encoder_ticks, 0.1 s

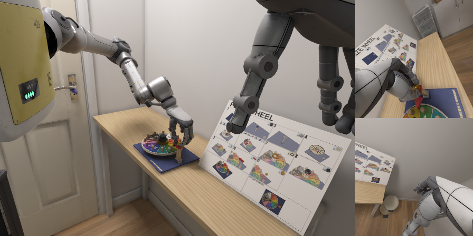R joints 46 83 -12 118 -101 91 -138, 514 -333 438, 0 0 -100, 100 0 0, 104, tips 9 -10 133, 25 112 135, 7 113 135, -11 113 131. L joints 41 72 -77 129 26 -42 53, 510 226 105, 0 0 -100, -80 60 0, 14, tips 16 -36 135, 26 -66 136, 7 -65 135, -11 -43 71. Torso joints 823. Base. Camera 359 -525 519, 17 91 -38, 99 -16 5
2566,2993,1912,3392,895,3079,479,104,9,-10,133,25,112,135,7,113,135,-11,113,131,2517,2872,1171,3519,2345,1576,2651,14,16,-36,135,26,-66,136,7,-65,135,-11,-43,71,823,0,0,2048

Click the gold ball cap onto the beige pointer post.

2566,2993,1912,3392,895,3079,479,104,9,-10,133,25,112,135,7,113,135,-11,113,131,2517,2872,1171,3518,2346,1576,2651,0,16,-39,134,25,-64,135,7,-62,135,-11,-43,71,823,0,0,2048
